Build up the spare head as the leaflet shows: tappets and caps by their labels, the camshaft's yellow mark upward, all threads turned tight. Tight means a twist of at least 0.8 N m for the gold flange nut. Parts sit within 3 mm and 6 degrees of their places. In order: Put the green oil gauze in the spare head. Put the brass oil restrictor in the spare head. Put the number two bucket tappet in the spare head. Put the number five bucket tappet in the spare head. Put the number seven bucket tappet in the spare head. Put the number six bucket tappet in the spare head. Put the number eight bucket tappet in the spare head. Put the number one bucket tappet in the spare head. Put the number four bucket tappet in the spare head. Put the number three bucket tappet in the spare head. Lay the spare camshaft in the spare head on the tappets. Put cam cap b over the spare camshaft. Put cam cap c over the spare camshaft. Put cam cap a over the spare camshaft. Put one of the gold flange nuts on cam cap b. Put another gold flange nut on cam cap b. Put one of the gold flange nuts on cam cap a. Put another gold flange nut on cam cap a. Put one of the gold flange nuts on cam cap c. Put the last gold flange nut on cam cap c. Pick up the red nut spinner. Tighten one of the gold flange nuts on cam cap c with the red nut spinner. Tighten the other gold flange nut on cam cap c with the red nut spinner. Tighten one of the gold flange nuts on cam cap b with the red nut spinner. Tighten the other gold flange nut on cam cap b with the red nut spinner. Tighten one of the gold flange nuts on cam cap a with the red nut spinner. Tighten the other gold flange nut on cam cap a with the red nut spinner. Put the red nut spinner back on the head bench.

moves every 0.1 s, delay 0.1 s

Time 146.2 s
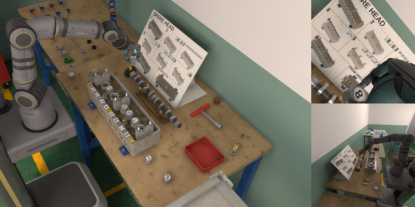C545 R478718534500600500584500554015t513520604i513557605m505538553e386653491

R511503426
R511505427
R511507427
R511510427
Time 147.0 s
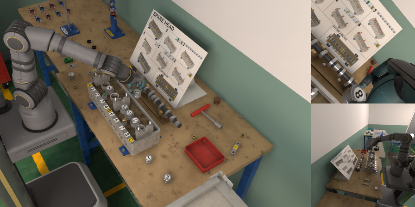C545 R484723491500600500584500554015t513520604i513557605m505538553e389653487

R510525433
R509530440
R507532456
R504531474
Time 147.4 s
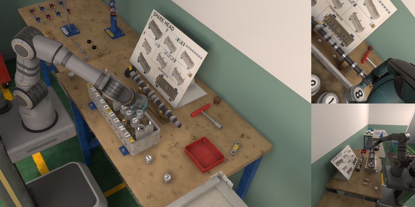C545 R486733469500600500584500554015t513520604i513557605m505538553e399656479

R502522489
hold
hold
hold
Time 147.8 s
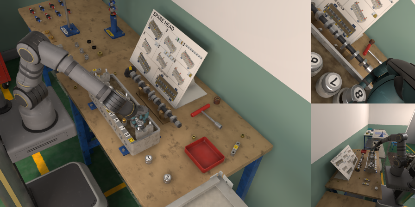C545 R487738466500600500584500554015t513520604i513557605m505538553e401657477

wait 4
R500500501
hold
hold
hold
R501502500
R501504500
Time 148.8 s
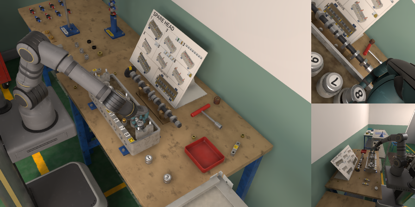C545 R487739466500600500584500554015t513520604i513557605m505538553e402657477

R501507500
R501508500
R501508500
R501508500
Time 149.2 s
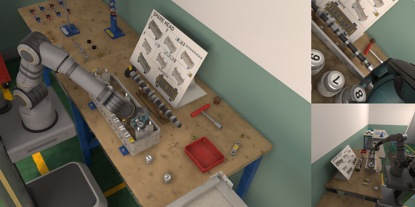C545 R487741466500600500584500554015t513520604i513557605m505538553e402658476

Re500502495
hold
R500501500
hold
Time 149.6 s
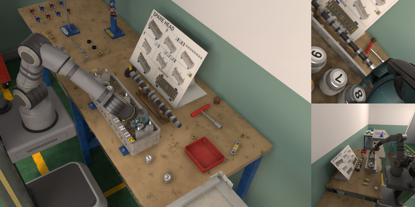C545 R487742466500600500584500554015t513520604i513557605m505538553e403658475

hold
hold
Rt501513497i501488497
Rt500504499i500496499
Rt500499500i500501500
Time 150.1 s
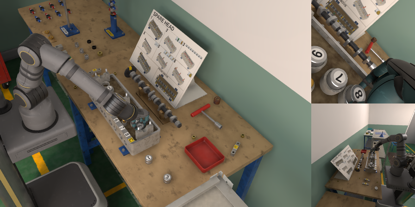C545 R487743466500600500584500554015t513520604i513557605m505538553e403658475

hold
Rt500498500i500502500
Rt500498500i500502500
Rt500494500i500506500m500500501
Rt500490500i500511500m500499505
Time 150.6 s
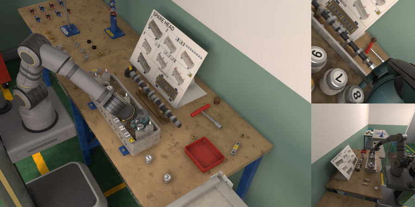C545 R487742466500600500584500554019t513517604i513560605m505538553e403658475

Rt500485500i500516500m500498506
Rm500499506
Rt500493500m500500505
hold
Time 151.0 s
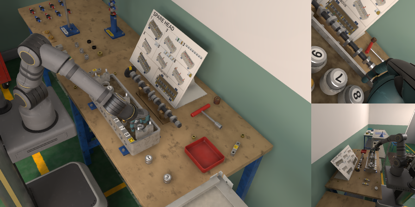C545 R487742466500600500584500554041t513503605i513576605m505536560e403658475

hold
Rm500500501
R501498500m500500501
R501492500
R500484502
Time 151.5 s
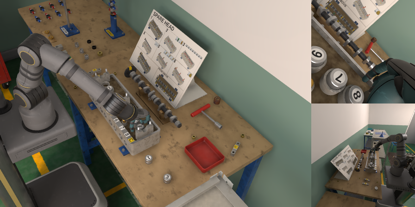C545 R487742466500600500584500554042t513502605i513576605m505536562e402658475

R500473509500499500500
R499464519500497500500
R499460532500495500500
R498461544500495500500
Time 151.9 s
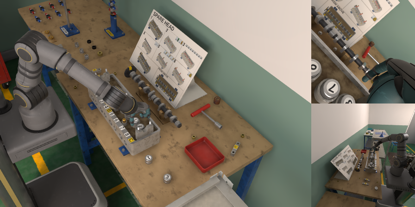C545 R487734469500600500583500555042t513502605i513576605m505536562e400657477

R498465553500494500500
R498470555500495500500
R498477549500495500500
R498484538
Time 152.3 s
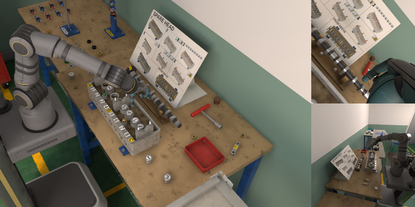C545 R487723485500600500580500560042t513502605i513576605m505536562e395655483

R499491524
hold
hold
hold
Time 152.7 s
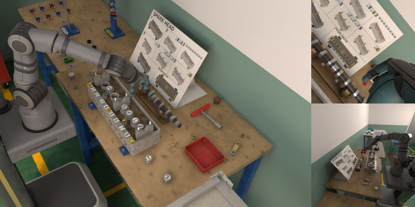C545 R486720493500600500579500562042t513502605i513576605m505536562e392654485

hold
B499498500
B495490500
B490478500
B485466500
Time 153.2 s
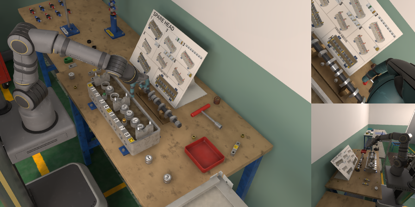C545 R487720489500600499579500562042t513502605i513576605m505536562e393654481

B481456500
B478448500
B475442500
B473439500
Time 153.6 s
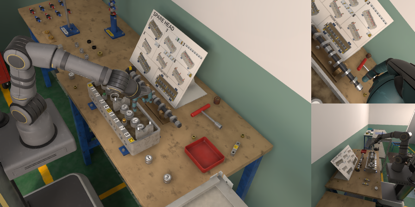C545 R490720466500600500579500562042t513502605i513576605m505536562e396654458

B473439500
B474441500
B476445500
B479452500
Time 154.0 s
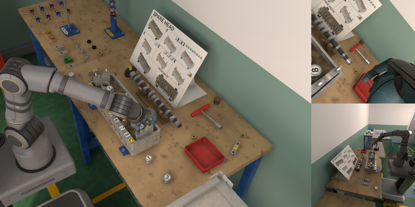C545 R494720439500600500579500562042t513502605i513576605m505536562e400654432

B483461500
B487471500
B492482500
hold
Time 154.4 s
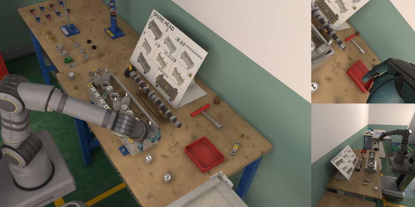C545 R496720425500600500579500562042t513502605i513576605m505536562e402654418

hold
hold
hold
hold
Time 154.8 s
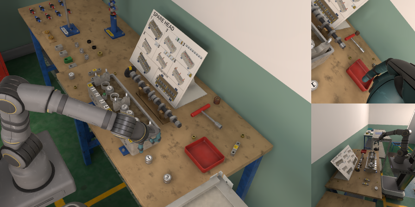C545 R496720425500600500579500562042t513502605i513576605m505536562e402654418

R501492500
R500488502
R500499509500499500500
R499519518500498500500
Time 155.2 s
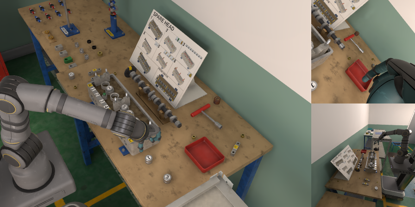C545 R496718426500600500579500562042t513502605i513576605m505536562e402654418

R499540525500497500500
R498553529500497500500
R497559529500497500500
R497561528500497500500
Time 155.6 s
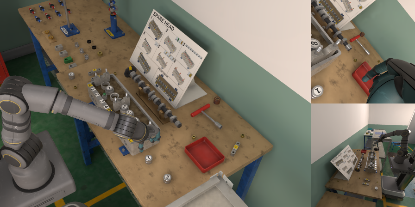C545 R496730433500600500577500564042t513502605i513576605m505536562e404655418

R497561526500497500500
R498559524500497500500
R498551518500497500500
R499540511
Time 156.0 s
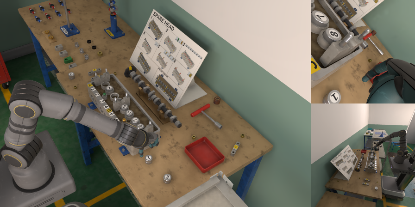C545 R495751442500600500574500567042t513502605i513576605m505536562e415658416

R499525505
hold
R500504501
hold
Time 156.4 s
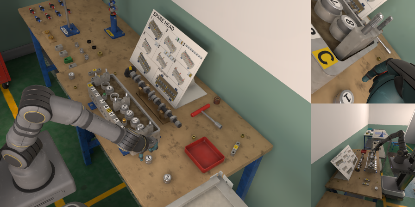C545 R495757443500600500574500567042t513502605i513576605m505536562e418660414

hold
R500509501t500502500i500497500
R500517501t500507500i500491500
R500523501500500501500t500511500i500488500
R500522500t500510500i500494500
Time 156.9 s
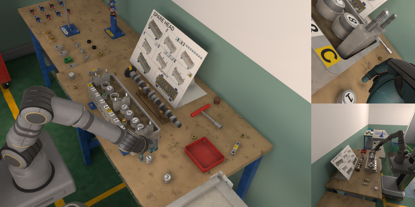C545 R495759444500600500574500568039t513504605i513573605m505536562e420660414

R500515500t500508500i500495500
Rt500500499i500496500
R500503500t501504499i501490499m500500498
Rt500501500i500499500m499500500
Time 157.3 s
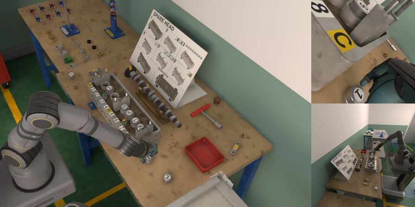C545 R495764444500600500574500567024t513514605i513565605m505536562e423663412

Rt500505500i500496500m499500500
Rt500500501i500504500m500500501
Rt500501500i500498500
Rt500506500i500495500
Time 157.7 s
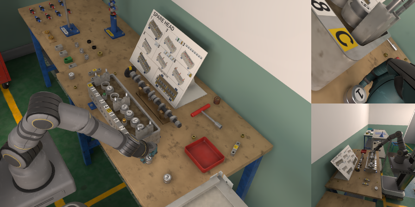C545 R495765444500600500574500568021t513516605i513562605m505536562e423663412

Rt500505500i500496500
Rt500505500i500496500
Rt500501500
Rt500505499i500494499m500500499
Rt500509498i501490498m500500497
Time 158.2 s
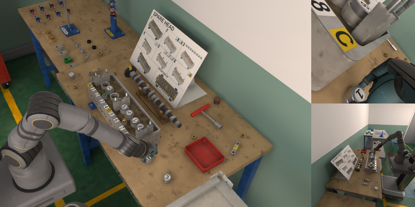C545 R495765444500600500574500567016t513519605i513559606m505536562e423663412

hold
Rt500510498i501490498m500500497
Rt500506499i500494499m500500497
Rt500505499
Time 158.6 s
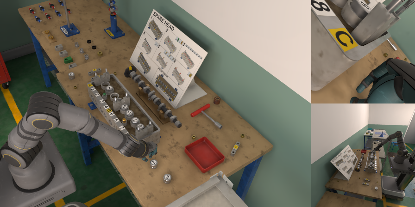C545 R495765444500600500574500567002t513528603i514549604m505536559e423663412

Rt500497502i499505502m500500504
Ri499507502m500500502
Rm500500502
Rm500500502
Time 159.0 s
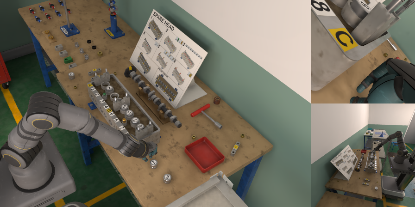C545 R495765444500600500574500567006t513526605i513553605m505536560e423663412

Rm500500502
hold
Rm500500501
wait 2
Rt500497500i500503500
Rt500491500i500509500
Rt500486500i500514500
Rt500482500i500517500
